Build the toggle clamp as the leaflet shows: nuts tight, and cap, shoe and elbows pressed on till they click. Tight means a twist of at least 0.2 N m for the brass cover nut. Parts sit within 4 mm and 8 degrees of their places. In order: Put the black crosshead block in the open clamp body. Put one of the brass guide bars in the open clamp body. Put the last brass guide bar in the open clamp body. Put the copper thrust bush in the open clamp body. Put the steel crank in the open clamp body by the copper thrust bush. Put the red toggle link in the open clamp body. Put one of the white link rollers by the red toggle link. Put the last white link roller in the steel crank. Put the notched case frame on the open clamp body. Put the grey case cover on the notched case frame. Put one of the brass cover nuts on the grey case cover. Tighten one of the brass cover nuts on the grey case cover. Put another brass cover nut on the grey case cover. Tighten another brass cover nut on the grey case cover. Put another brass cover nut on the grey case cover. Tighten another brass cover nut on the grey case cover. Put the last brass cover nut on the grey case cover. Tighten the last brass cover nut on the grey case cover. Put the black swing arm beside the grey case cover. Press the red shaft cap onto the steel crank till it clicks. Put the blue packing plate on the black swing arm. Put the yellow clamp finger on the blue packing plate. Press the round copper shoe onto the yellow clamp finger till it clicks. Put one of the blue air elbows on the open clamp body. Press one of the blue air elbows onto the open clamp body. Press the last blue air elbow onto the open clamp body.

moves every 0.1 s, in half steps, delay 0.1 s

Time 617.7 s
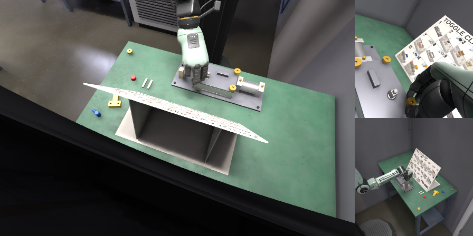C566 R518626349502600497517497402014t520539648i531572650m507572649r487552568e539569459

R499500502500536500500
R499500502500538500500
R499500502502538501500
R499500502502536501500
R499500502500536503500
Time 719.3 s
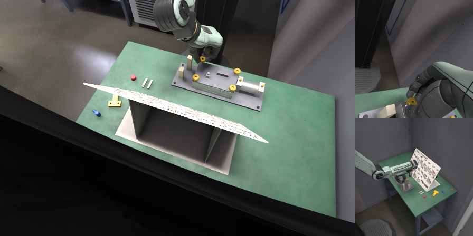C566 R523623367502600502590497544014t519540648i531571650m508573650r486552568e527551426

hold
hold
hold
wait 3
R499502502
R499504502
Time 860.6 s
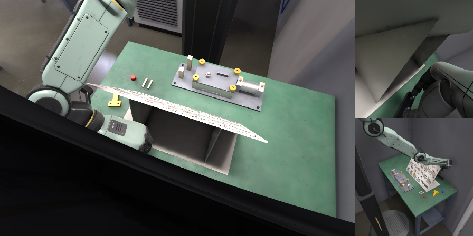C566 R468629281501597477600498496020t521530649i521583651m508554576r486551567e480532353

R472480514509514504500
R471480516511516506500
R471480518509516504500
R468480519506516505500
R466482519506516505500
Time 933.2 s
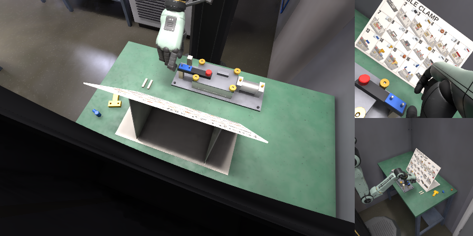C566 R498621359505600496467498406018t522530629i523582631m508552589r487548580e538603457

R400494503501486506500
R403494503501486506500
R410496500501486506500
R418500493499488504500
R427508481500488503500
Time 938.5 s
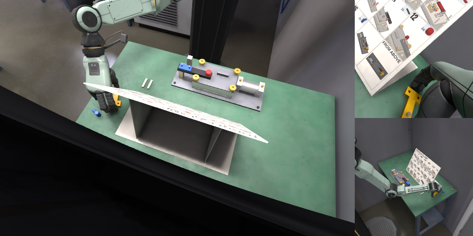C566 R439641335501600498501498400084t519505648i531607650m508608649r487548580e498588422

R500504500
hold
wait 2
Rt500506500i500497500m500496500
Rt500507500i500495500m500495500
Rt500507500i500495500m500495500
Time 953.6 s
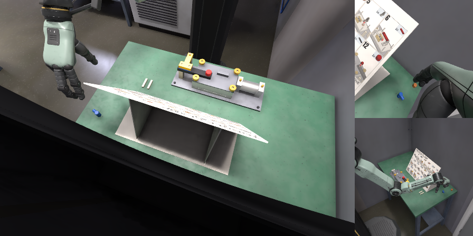C566 R426611336501600499482499402116t519487648i531625649m508626650r487548579e489581417

R456496445496498502500
R468498459496498502500
R480500473
R491500486
R499498494499500502500
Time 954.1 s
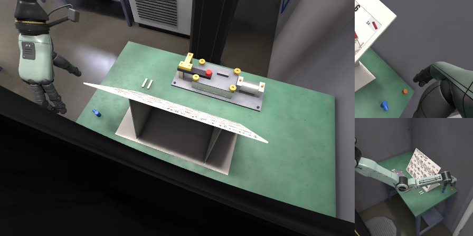C566 R415610323501600498484498401116t519487648i531625649m508626650r487548579e479568408

hold
hold
R502502501
R502510501e500512500
R500524500e500526500
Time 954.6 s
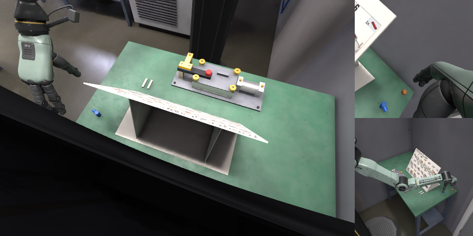C566 R415610323500600497484497401116t519487648i531625649m508626650r487548579e479568408

R500540500e500538500
R500550500e500542500
R500550500e500542500
R500542500e500540500
R500538500e500540500
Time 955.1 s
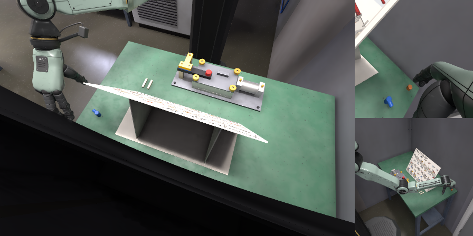C566 R415621323500600497484497401116t519487648i531625649m508626650r487548579e480578408

R500538500e500540500
R500532500e498540499
R500518500e500530497
hold
hold
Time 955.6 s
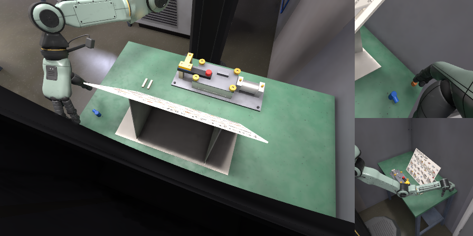C566 R415630323500600497484497401116t519487648i531625649m508626650r487548579e479589408

hold
hold
R501502498
R501502496
R499504492
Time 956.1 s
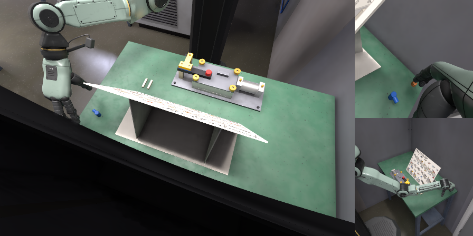C566 R415630323500600497484497401116t519487648i531625649m508626650r487548579e479588408

R495506484
R492508477
R490510473
R492512474
R492512477
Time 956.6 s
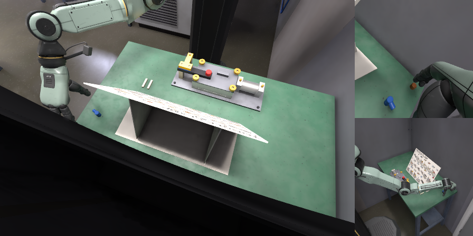C566 R413632317501600498484498401116t519487648i531625649m508626650r487548579e477584405

R494512478
R498512483
R498512489
R499512492
R499510492
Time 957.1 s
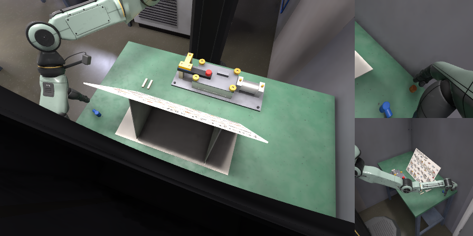C566 R412636312500600498484498401116t519487648i531625649m508626650r487548579e475578401

R498506493
R498504496
hold
hold
hold
R500502500
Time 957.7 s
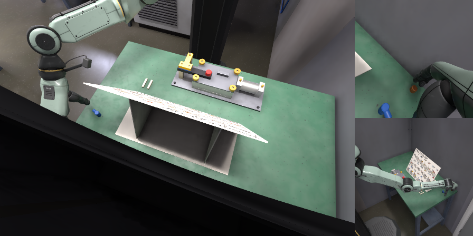C566 R412637311500600497484497401116t519487648i531625649m508626650r487548579e475576400

R501504498
R500504497
R500506497
R498510499
R498512499
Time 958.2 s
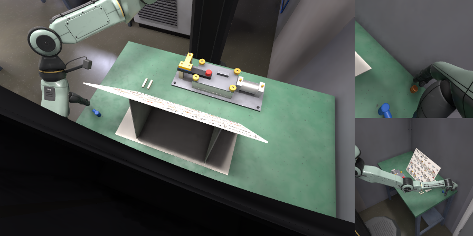C566 R412638310500600497484497401116t519487648i531625649m508626650r487548579e474576399

R500510500
R502508501
R500506500
R500504500
hold
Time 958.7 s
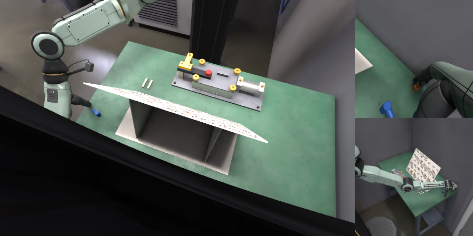C566 R412641310500600497484497401116t519487648i531625649m508626650r487548579e474575399

hold
R500500500
hold
Rt500503501i500496501m500498500
Rt500505501i500497501m500499500
Rt500509502i500496501m500497500r500500499
Rt500502500i500498500m500499500r500500501
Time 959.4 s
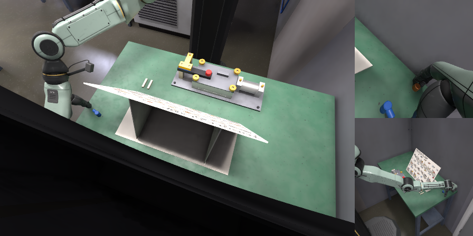C566 R411641310500600497484497401113t519491649i531622650m508625650r487548579e474575399

Rt500502500i500496500m500496500r500500501
Rm500495500
Rt500501500m500495500
Rt500507501i500497500r500500499
Rt500514502i500494501m500495501r500500496
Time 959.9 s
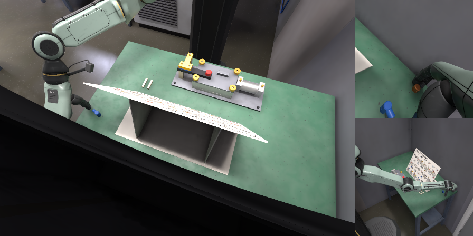C566 R411641310500600497484497401105t520495649i531618650m508619650r487548580e474575399

Rt500519501i499491501m500492500
Rt500497499i500499500m500498500r500500501
R500502500t500494499m500500499
Rt500501500i500498500m500496500r500501500
Rt501514500i500492500m500491500r500500496
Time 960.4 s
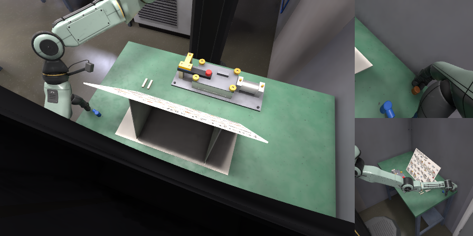C566 R411641310500600497484497401093t519502650i531613651m508614650r487548579e474575399

Rt501519500i500490500m500490500
Rt501516499i500492500m500491499r500500497
Rt499492499i500503499m501500500r500500504
Rt499488499i500503499m500503500r500500505
Rt499487499i500501499m500502500
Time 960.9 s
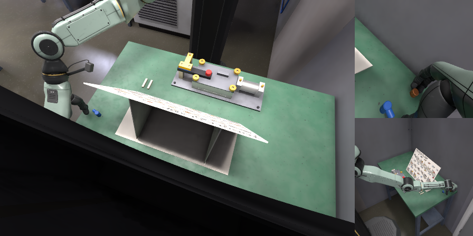C566 R411641310500600497484498401066t520518649i530603651m508602649r487548575e474575399

Rt500492499i500499500m500501500
Rt500501500i500498500m500498500
Rm500499500
Rt500509500i500496500m500497500r500500499
Rt501515500i500493500m500494500r500500496
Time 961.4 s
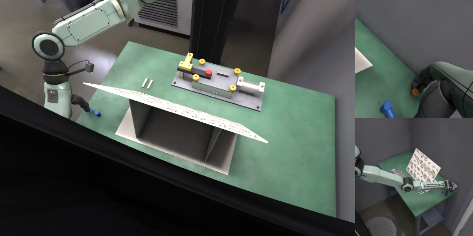C566 R411641310500600497484497401078t519507649i530604650m508604650r487548580e474575399

Rt501522499i500489500m500490499
Rt500497500i500501500m500501500r500500502
Rt499488500m500504500
Rt499483500m500505501
Rt500489499
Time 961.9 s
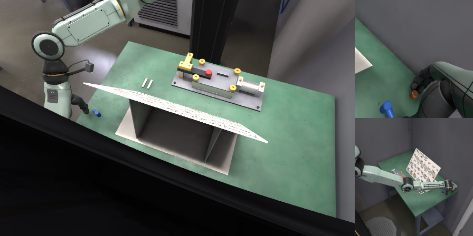C566 R411641310500600497484497401070t519512649i530601650m508601649r487548580e474575399

Rt500498500
Rt500503500
hold
hold
hold
Rt500503500i500498500m500498500
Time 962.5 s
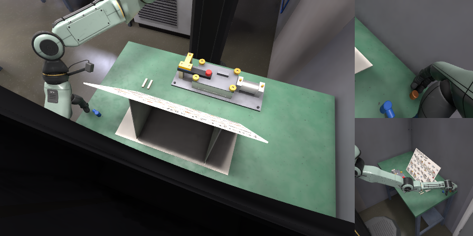C566 R411641310500600497484497401073t519510648i530601650m508602650r487548580e474575399

Rt500506500i500495500m500495500
R497500500t500509500i500491500m500492500
Rt500511500i500490500m500490499
Rt500511500i500489500m500489499
Rt500510500i500489500m500489500
Rt500509500i500495500m500496500
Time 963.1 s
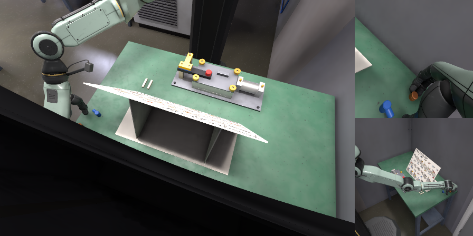C566 R411641310500600497484497401049t519522648i531589650m508590649r487548580e474574399

Rt500502500i500496500m500496500
Rt500502500m500497500
Rt501500500i500499500m500499500
Rt501507499i500496499m500497499r500500498
Rt501515497i499492498m500494498r500500496
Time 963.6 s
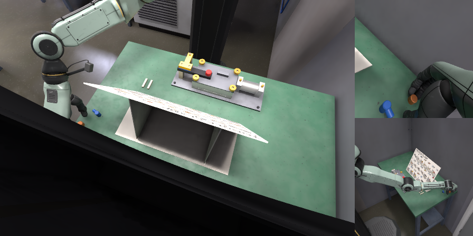C566 R411641310500600497484497401036t519528648i531582650m508583650r487548580e474575399

Rt501518496i499491498m500491498
R500498500t501512497i499495499r500500496
Rt499489503i501507502m500505502r500500503
Rt498485504i501509502m500507502
Rt498486503r500500504
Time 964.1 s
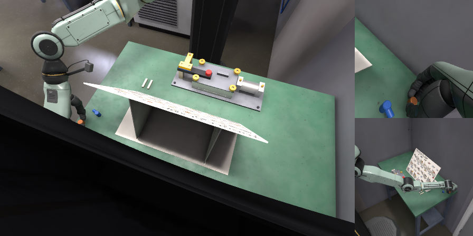C566 R411641310500600497484497401016t521541646i530576649m508577648r487548576e474575399

Rt500496500i500502500m500502500
Ri500499500
Rm500499500
Rt500501500
hold
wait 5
